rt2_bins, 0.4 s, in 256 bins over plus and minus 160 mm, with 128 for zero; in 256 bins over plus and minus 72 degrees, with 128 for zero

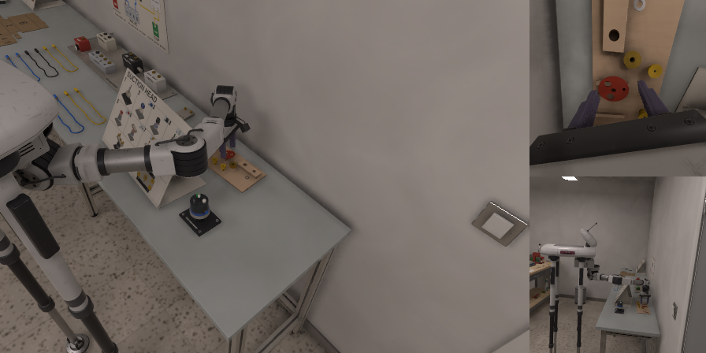R 789 -189 52, -2 -9 -100, -99 -11 3, 63. Base. Camera -53 -735 935, 64 29 -71, 50 -86 10

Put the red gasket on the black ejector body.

0 133 134 125 117 126 106 110 128 128 128
